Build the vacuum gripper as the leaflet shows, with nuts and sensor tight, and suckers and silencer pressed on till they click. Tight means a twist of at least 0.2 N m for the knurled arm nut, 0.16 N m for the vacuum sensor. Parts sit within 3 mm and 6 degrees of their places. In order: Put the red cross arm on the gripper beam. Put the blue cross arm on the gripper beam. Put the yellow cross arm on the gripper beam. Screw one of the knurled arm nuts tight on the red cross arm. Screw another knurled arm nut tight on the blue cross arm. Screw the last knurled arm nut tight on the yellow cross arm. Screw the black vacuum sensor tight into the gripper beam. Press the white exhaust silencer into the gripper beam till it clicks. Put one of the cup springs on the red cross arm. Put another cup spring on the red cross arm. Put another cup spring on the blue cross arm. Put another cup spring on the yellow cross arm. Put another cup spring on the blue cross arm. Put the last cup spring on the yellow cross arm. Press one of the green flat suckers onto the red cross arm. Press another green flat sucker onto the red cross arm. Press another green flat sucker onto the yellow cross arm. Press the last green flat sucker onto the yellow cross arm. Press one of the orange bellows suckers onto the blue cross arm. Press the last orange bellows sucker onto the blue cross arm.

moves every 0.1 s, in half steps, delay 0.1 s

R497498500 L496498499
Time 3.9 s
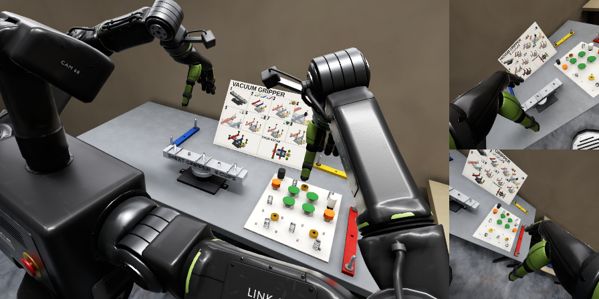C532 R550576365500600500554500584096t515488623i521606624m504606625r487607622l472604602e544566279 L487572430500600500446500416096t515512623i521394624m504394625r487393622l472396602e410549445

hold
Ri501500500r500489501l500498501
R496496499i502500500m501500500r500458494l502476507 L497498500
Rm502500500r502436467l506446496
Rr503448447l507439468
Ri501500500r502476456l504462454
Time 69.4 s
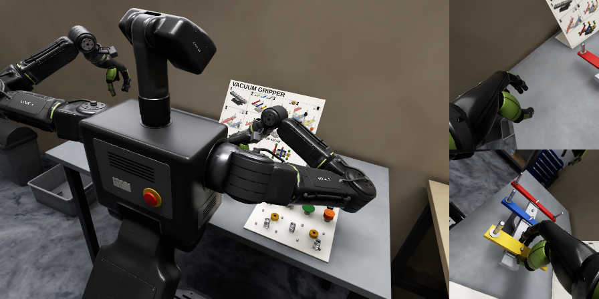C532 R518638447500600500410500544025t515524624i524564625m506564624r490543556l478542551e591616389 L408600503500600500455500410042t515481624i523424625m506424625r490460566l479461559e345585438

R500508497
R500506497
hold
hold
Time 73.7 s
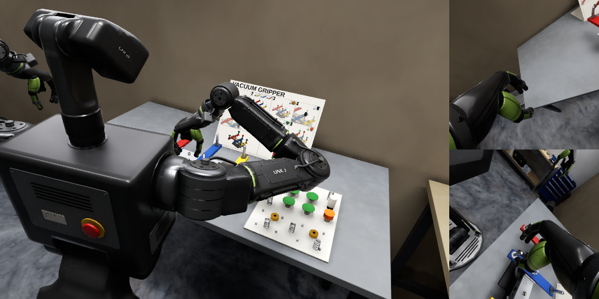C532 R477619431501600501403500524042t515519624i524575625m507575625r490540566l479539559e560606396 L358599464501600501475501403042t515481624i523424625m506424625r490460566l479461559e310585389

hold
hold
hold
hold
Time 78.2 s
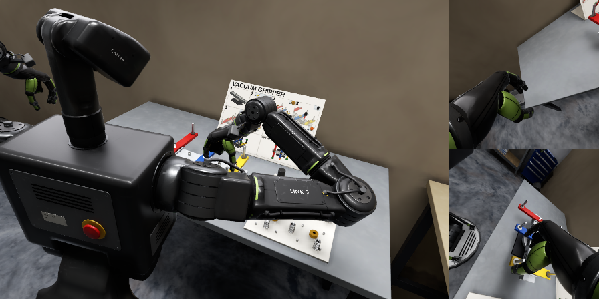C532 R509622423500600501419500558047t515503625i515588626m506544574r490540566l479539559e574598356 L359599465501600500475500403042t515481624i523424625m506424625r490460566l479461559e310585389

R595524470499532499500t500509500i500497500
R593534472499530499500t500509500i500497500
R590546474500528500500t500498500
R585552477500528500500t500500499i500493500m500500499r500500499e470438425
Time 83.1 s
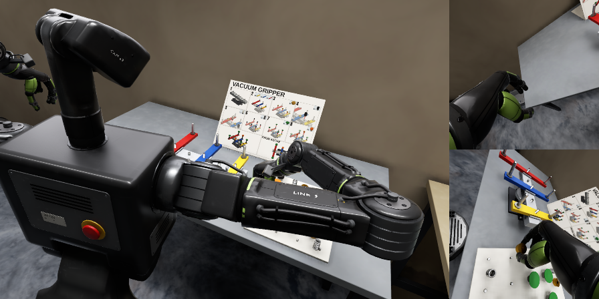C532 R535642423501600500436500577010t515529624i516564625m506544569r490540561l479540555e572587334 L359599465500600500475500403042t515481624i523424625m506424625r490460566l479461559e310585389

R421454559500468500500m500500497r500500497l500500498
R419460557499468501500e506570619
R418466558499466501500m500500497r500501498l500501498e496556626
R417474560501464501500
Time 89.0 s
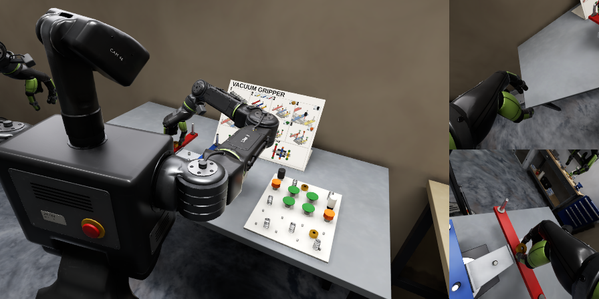C532 R463637475500600500402500482010t516529624i516564625m506545563r490542556l478542551e532592425 L359600466500600500475500403042t515481624i523424625m506424625r490460566l479461559e310585389

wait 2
R511498498t501512497i501489497r500501500
R523498501t500505499i500495499
R530500518t500498500i500499500r500499500
R537500534t500494500i501499499r500499500
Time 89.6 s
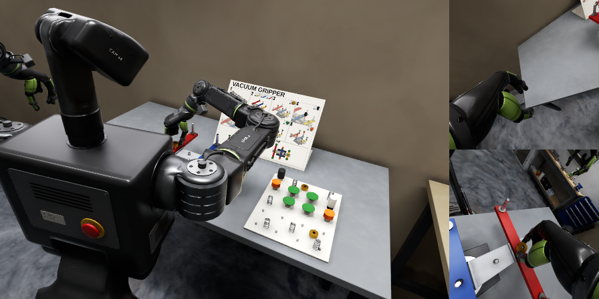C532 R465637476499600500402499481010t516533624i514571627m506545563r490543556l478542551e532593424 L358600465501600500475500403042t515481624i523424625m506424625r490460566l479461559e310585389

R548500526t500491501i501498499
R555502504t500489500i502499498m500499504r500500503l500498503
R544500474t500492500m500499506r500499504l500499503
R521498451m500501507r500497505l500499503
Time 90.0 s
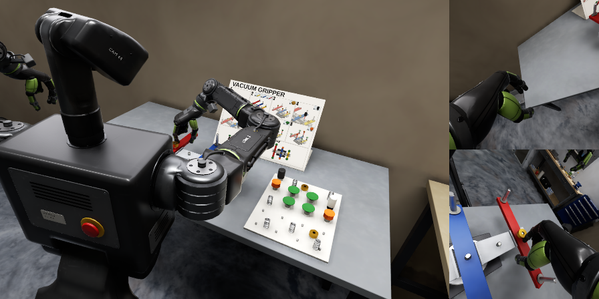C532 R474637479500600500402500482022t515521624i515572625m506544566r490541559l478541553e536593422 L359600466500600500474500403042t515481624i523424625m506424625r490460566l479461559e310585389

R488498451m500500506r500499506l501498504e523494487
R465500470i500503500m500500505 Le500500500
R457498501m500499504r500501503l501499503
R463498525r500500502
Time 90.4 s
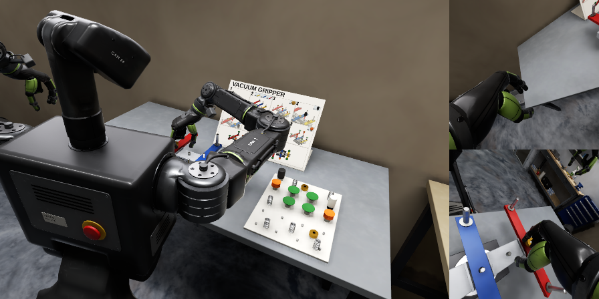C532 R469637472500600500402500481024t515519624i517573625m506544573r490540564l479539557e537592422 L359599465501600500475500403042t515481624i523424625m506424625r490460566l479461559e310585389

R488500541i499502501l500500502
R516500545i498500501
R541500527l500500502
R551498502i499493500
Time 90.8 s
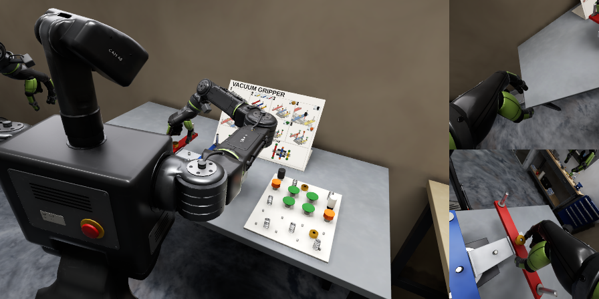C532 R469637480500600500402500481028t515519624i514581626m506543574r490540566l479539559e532593425 L358600466501600500475500403042t515481624i523424625m506424625r490460566l479461559e310585389

R544498474
R524498449i502490499
R491500443i502494499
R466498463
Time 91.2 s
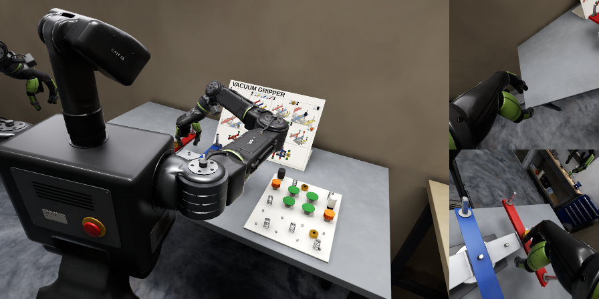C532 R474637473500600501402500482023t515519624i515571625m506543574r490540566l479539560e539593420 L359599465500600500474500403042t515481624i523424625m506424625r490460566l479461559e310585389

R458498498i500502500
R465500527i500503500e459492526
R488500543i499505501
R518500549i498503500
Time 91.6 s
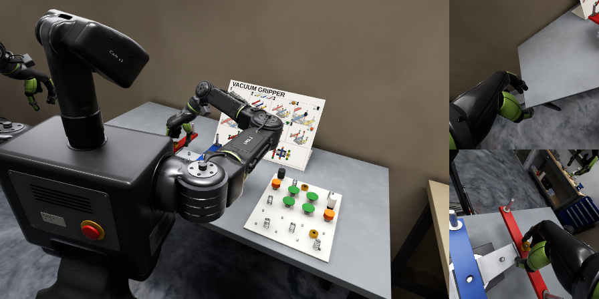C532 R466637476500600500402500481026t515519624i516577625m506543574r490540566l479539560e533593424 L358600465501600500475500403042t515481624i523424625m506424625r490460566l479461559e310586389

R541500530
R552500504
R544498471i501493500
R522498450i502492500
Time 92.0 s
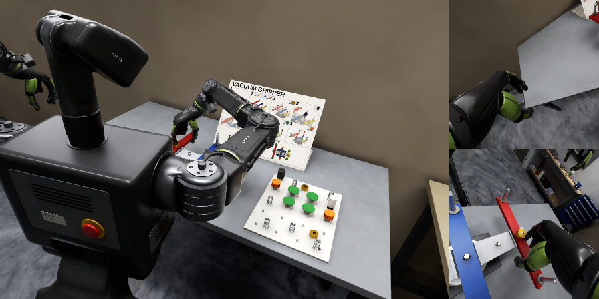C532 R474637479500600501402500483025t515519624i514576625m506543574r490540566l479539560e536593423 L359600466500600500475500403042t515481624i523424625m506424625r490460566l479461559e310586389

R491498446i502496500
R468498465
R458498498i500502500e477494513
R463500525e461492525 Le500494500
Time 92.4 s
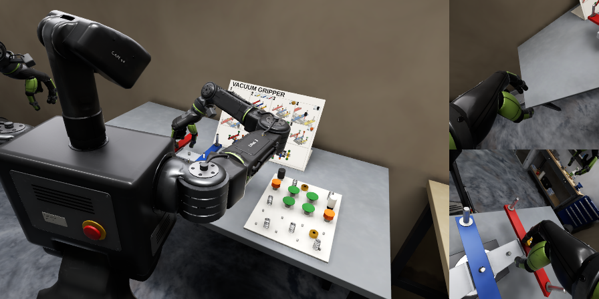C532 R469637472500600500402500481023t515519624i516571625m506543574r490540566l479539560e537593422 L359599465500600500475500403042t515481624i523424625m506424625r490460566l479461559e310585388

R488500543i499504500
R518500549i498501500
R543496529
R552500501i499495500
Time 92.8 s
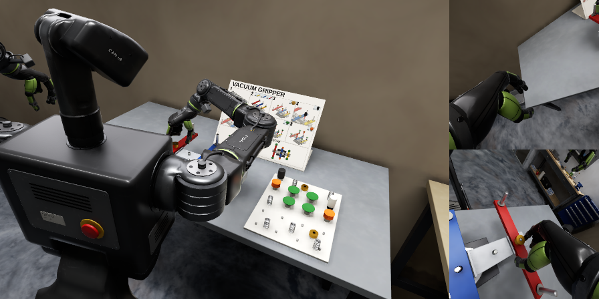C532 R470637480500600500402500481027t515519624i514578625m506543574r490540566l479539560e531593425 L358600466501600500475500403042t515481624i523424625m506424625r490460566l479461559e310585389

R541498471i500495500
R519498450i502493500
R488500448e523496487
R463500466
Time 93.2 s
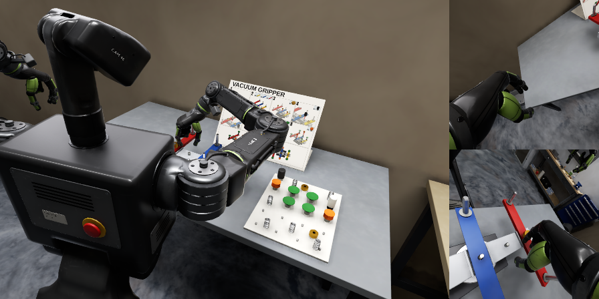C532 R474638473500600500402500482023t515519624i515571625m506543574r490540566l479539560e539593420 L359599465500600500474500403042t515481624i523424625m506424625r490460566l479461559e310585389

R456498499i500503500
R465500527
R488498543i499505500
R518498549i498502500
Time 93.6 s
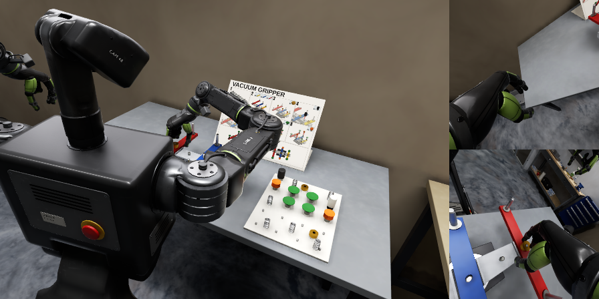C532 R466637476500600500402500481026t515519624i516577625m506543574r490540566l479539560e532593424 L358600465501600500475500403042t515481624i523424625m506424625r490460566l479461559e310585389

R541500530i498498500
R551500502i499495500
R541498471i500495500
R521498451i502494500e542496475
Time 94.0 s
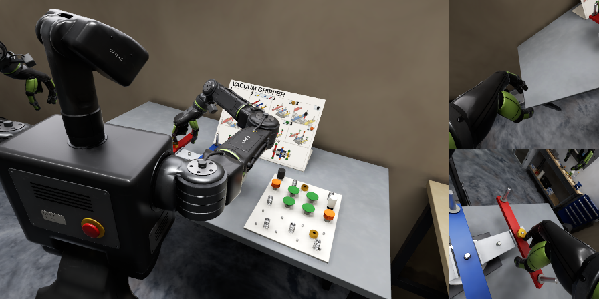C532 R474638479500600501402500482025t515519624i514575625m506543574r490540566l479539560e536594423 L359600466500600500475500403042t515481624i523424625m506424625r490460566l479461559e310585389

R490500450i501497500
R463500466i501501500
R456500497i500502500
R462500524i500506500
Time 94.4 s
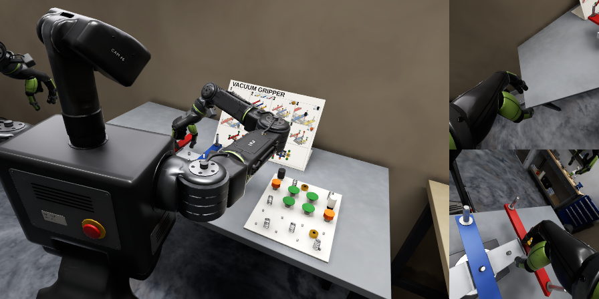C532 R469638472500600500402500481022t515519624i516569625m506543574r490540566l479539560e537593422 L359599465500600500475500403042t515481624i523424625m506424625r490460566l479461559e310585388

R487500542i499507501
R515498552i498504500
R540498532i498498500
R551498502
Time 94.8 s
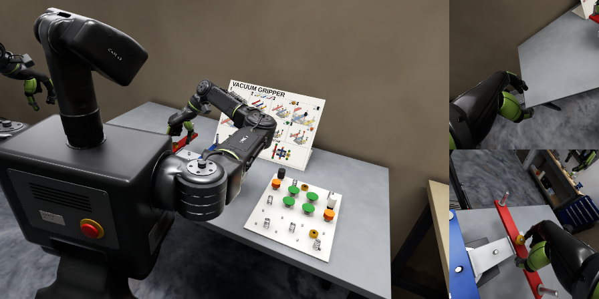C532 R469638480500600500402500481027t515519624i514579625m506543574r490540566l479539560e531594425 L358600466501600500475500403042t515481624i523424625m506424625r490460566l479461559e310585389

R541498471i500495500e542494475
R519498450i502493500
R488500446i501496500
R462500459t500504500i501498500
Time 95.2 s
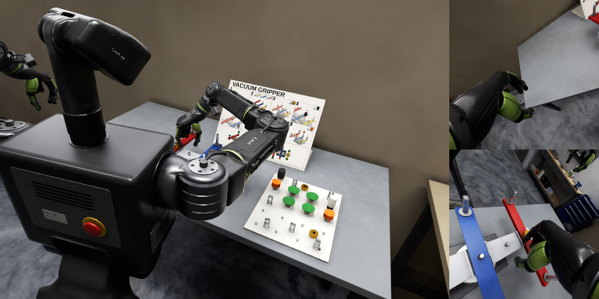C532 R474638473500600501402500482024t515519624i515572625m506543574r490540566l479539560e539593420 L359599465500600500474500403042t515481624i523424625m506424625r490460566l479461559e310585389

R452498465i501495500l500500499
R456500472t500507499i501493499m500500497r500500497l501500497
R488500511t500506499i501493499
R513498553t499500500i499503500m500500501r500500501l500500501
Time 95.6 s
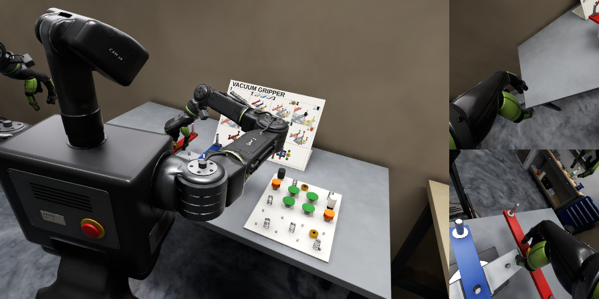C532 R466638470500600500402500482014t515525623i516565625m506543571r490540563l479539557e537594421 L358600466501600500475500403042t515481624i523424625m506424625r490460566l479461559e310585389

R495498569r500500502l500500502
R467498562t500497501e430490536
R460500509r500500501
R471498451
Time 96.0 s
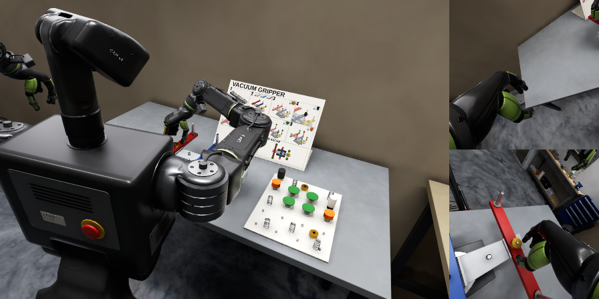C532 R461638479500600500402500481019t515523624i515572625m506543574r490540566l479539559e527593427 L359600466500600500475500403042t515481624i523424625m506424625r490460566l479461559e310585389

R511496425
R540496425
R534496448t508506500
Rt502502500
